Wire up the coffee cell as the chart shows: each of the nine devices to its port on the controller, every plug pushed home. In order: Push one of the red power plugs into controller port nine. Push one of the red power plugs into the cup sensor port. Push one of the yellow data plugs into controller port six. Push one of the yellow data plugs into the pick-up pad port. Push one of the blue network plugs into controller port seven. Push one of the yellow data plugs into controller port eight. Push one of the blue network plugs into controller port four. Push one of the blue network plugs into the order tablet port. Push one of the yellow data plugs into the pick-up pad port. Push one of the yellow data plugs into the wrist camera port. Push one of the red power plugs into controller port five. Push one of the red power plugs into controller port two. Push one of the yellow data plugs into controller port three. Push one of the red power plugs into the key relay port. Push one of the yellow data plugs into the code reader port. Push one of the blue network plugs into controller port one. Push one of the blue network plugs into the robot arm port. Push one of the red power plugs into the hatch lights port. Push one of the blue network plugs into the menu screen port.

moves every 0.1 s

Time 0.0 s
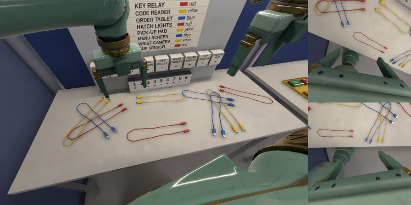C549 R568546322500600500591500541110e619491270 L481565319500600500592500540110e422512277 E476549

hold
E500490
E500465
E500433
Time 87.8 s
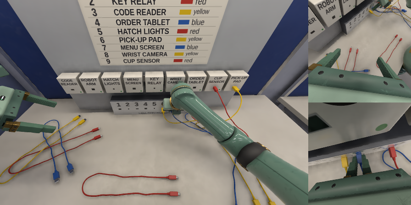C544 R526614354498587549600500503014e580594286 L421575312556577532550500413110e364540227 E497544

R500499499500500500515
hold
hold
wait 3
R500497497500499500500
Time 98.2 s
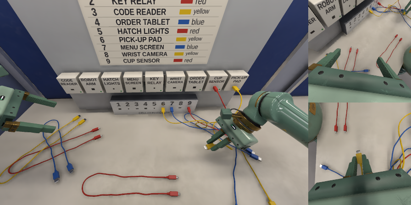C544 R555604300453588491481500598016e629575255 L421575312556577532550500413110e364539227 E497544

R489496516501519500500e494508504
R489496516501519501500
R489496516500520501500
R489497516500520500500
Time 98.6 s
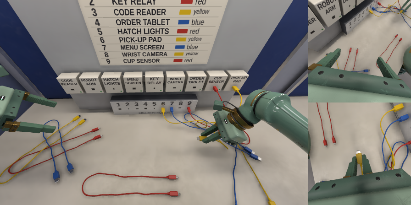C544 R550603307452587506511500599016e627578257 L421575312556577532550500413110e364540227 E497544

R489496517500519500500
R490496517501519500500
R490496517501519500500e490507511
R490497516500519500500
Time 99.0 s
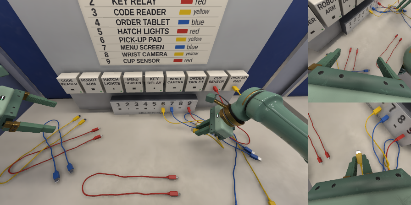C544 R545601315455587519538499592016e623580262 L421575312556577532550500413110e364540227 E497544

R491498517500520500500
R492500518501520500500
R493503518501519500500
R495504518500519500500
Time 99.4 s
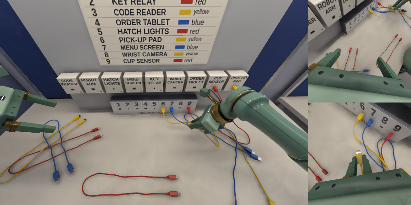C544 R542602323463587531563499577016e618583268 L421575312556577532550500413110e364540227 E497544

R496504518500519500500e485509511
R495504518500519500500
R495505518501520500500
R495504518501520500500
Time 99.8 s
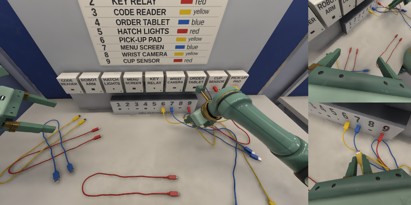C544 R540605331474587541583499556016e612586273 L421575312556577532550500413110e364540227 E497544

R496504517500519500500
R496505516500519500500
R495505517501519500500
R496505517501518500500
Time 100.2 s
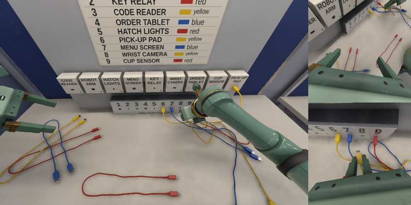C544 R538607338486587547595499530016e604588278 L421575312556577532550500413110e364540227 E497544

R497506518500516500500
R499509518500514500500
R501510518500512500500
R501509517501510500500
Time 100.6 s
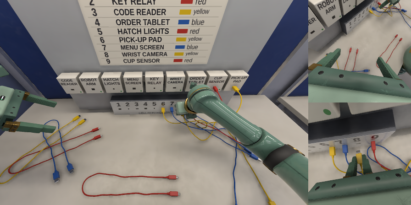C544 R538611346495588548599499511016e597589282 L421575312556577532550500413110e364540227 E497544

R501507513501508500500
R501505509500505500500
R500502504500503500500
hold
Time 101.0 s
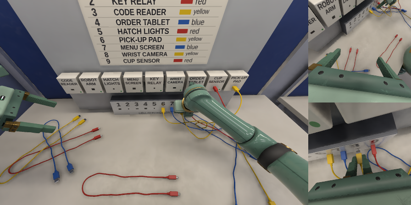C544 R538613350499587549600499503016e594590284 L421575312556577532550500413110e364540227 E497544

hold
hold
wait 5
R500500501
R500501502501501501500
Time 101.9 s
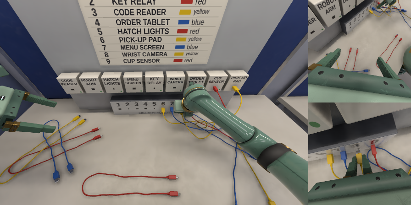C544 R538613350499587549600499503016e594590284 L421575312556577532550500413110e364540227 E497544

R499500504
R499500504
R500499504
R500499504
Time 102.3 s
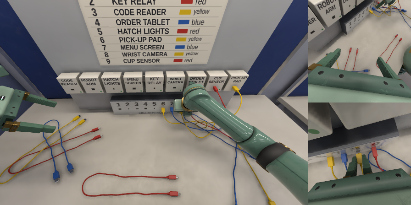C544 R538613352499587549600500503016e593590284 L421575312556577532550500413110e364540227 E497544

hold
R500499501
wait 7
R500499502
R500499504
R500499505
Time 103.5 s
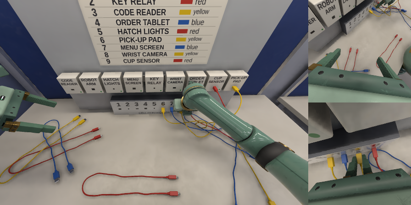C544 R538613353499587549600500503016e593590285 L421575312556577532550501413110e364540227 E497544

R500499506
R500499507
R500500507
R500500505
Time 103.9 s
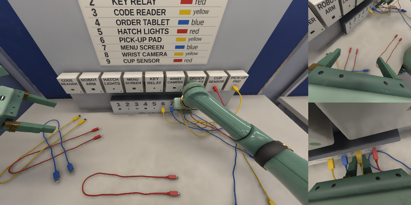C544 R537613354499587549600500503016e592590286 L421575312556577532550501413110e364540227 E497544

R500499504
hold
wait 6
R500500503
R500500501
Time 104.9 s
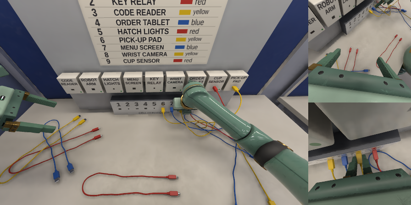C544 R537613354499587549600500503016e592590286 L421575312556577532550501413110e364540227 E497544

R500500500
R500500499
R500499498
hold
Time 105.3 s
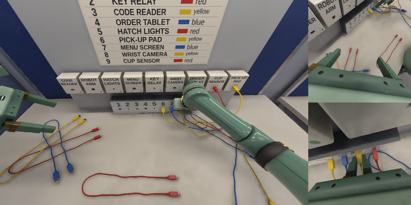C544 R538613354499587550600500502016e593590285 L421575312556577532550500413110e364539227 E497544

hold
hold
R500499499500500500515
hold
hold
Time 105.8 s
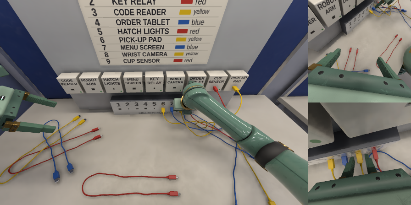C544 R538613354499587550600500503031e593590285 L421575312556577532550500413110e364540227 E497544

R500500499
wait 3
R501496498500499500500
R501492495500498500500
R500486492500496500500
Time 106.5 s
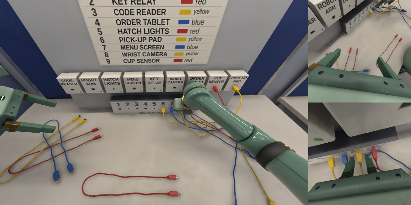C544 R538612353498587550600500504031e593589285 L421575312556577532550500413110e364539227 E497544

R499481489500494500500
R502481486500491500500e509496498
R505483483499489500500
R507487480499485500500
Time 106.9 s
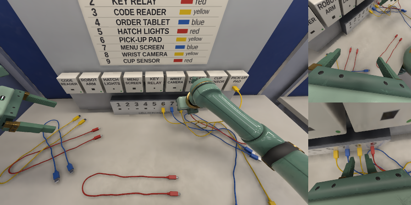C544 R538604347492587549599500516031e598587284 L421575312556577532550500413110e364540227 E497544

R509489477500482500500
R510491476500481500500
R510492476499481500500
R510492476499481500500
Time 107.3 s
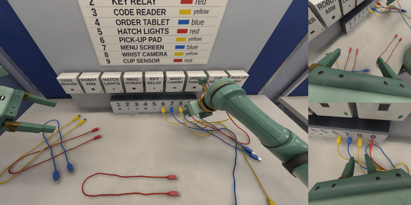C544 R542600337479587545591500542031e608585278 L421575312556577532550500413110e364540227 E497544

R511492476500481500500
R511492475500480500500e522494481
R511492475499480500500
R511492475499480500500
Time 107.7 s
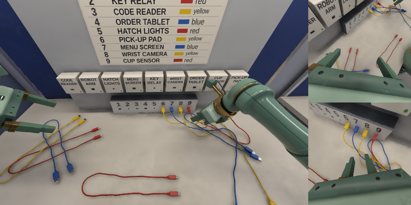C544 R547596327468587537575500566031e618581270 L421574311556577532550500413110e364539227 E497544

R511492476500481500500
R512493477500481501500
R513495479499480500500e514492480
R514498481499480500500
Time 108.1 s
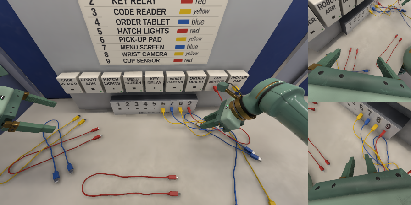C544 R552593317458587527553500585031e626577261 L421574312556577532550500413110e364540227 E497544

R516501483499481500503
R516502484500481500500
R516501484500481500496
R516501484499481500500
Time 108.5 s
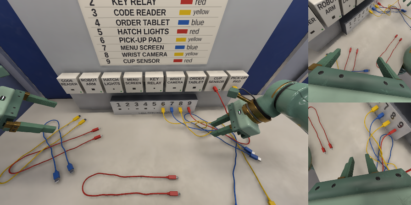C544 R559594310452587514527500596030e631574253 L421575312556577532550500413110e364540227 E497544

R517501484499481500500e507494489
R517501484500481500500
R517501483500480500500
R517501483500480500500
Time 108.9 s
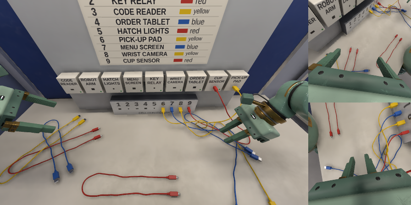C544 R566594303450587499499500600030e634570248 L421574311556577532550500413110e364539227 E497544

R518501483500481500503
R518502484499481499500e504493493
R518502484499481499496
R518501484500480500500
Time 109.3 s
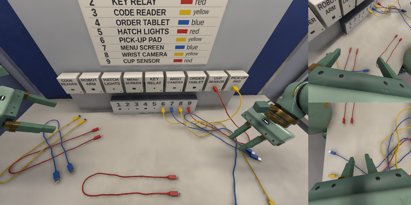C544 R574595296452587485471500596029e636567245 L421575312556577532550500413110e364540227 E497544

R517501485500482500500
R511500490500489500500
R504500496499496499500
hold
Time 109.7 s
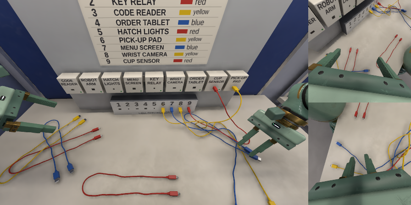C544 R578595292455587477454500589029e637564243 L421575312556577532550500413110e364540227 E497544

R500500500500500500500
R500500500
hold
R501500499500499500500
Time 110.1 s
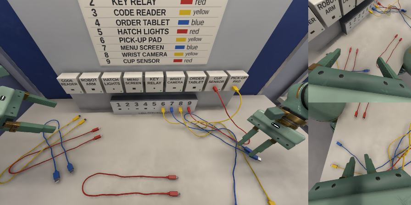C544 R578595292455586477454500589029e637564243 L421575312556577532550500413110e364540227 E497544

R507501492500492499500
R514502485500485499500
R516502485500481500500
R516502488500481500500
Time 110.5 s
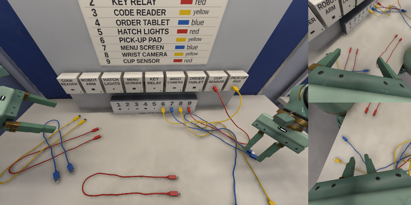C544 R583596288461587469439500579029e638561242 L421575312556577532550500413110e364540227 E497544

R514501492500481500500e504482503
R513502494500480500503e504478507
R513502497500481500500
R512502498500481500496
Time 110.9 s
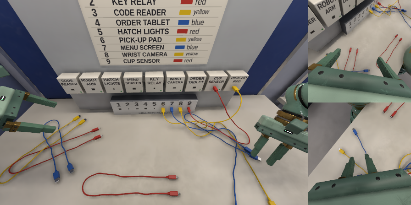C544 R589597285471587459419500558032e639555244 L421575312556577532550500413110e364540227 E497544

R512502498500481499500e499496510
R512502498500481499500e500494509
R512502498500481500500e499495508
R512503499500481500500e499496507
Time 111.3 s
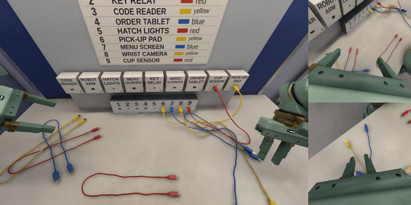C544 R594598284484587453406500533028e639553248 L421574311556577532550500413110e364539227 E497544

R512502499500481500500
R512502499500481500500e499496505
R512502499500481500500
R512502498500481500503e500494504
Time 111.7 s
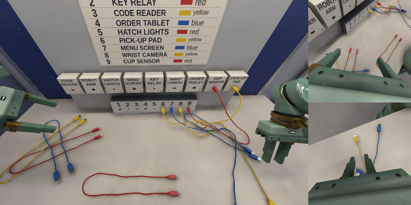C544 R599600285497587450400500505028e638552250 L421575312556576532550500413110e364540227 E497544

R512503499500481500500
R512502500501481499496e501494502
R511502500500481500500
R510503502500481500500e499496503
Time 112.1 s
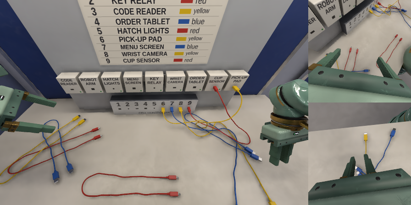C544 R604600284512587451403500477027e638549251 L421574311556577532550500413110e364539227 E497544

R507506506500480500500
R504509510500481500500e497502511
R501511513500481500500
R499511517500481500500e494506515
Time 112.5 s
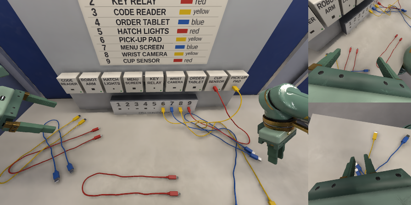C544 R606604288525586457413500450027e637550255 L421575311556577532550500413110e364540227 E497544

R498512517500481500500
R498513517501481500500e493506515
R498513517500482500500
R498511517500483500500e494505512
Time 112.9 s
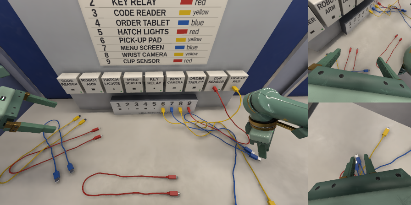C544 R605610296536586465431500428027e634554262 L421575312556577532550500413110e364540227 E497544

R498508512500487500500
R499505507501492500500
hold
R500500501
